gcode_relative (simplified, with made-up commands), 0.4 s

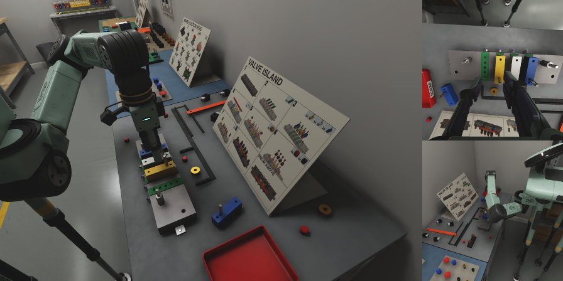R 491 -19 154, 0 0 -100, -4 100 0, 42. Base. Camera 481 -460 517, 27 72 -64, 91 -40 -6

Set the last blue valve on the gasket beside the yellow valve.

G91 G1 X53.9 Y-73.5 Z7.1 A0.1 B0.2 C6.3 S41.7
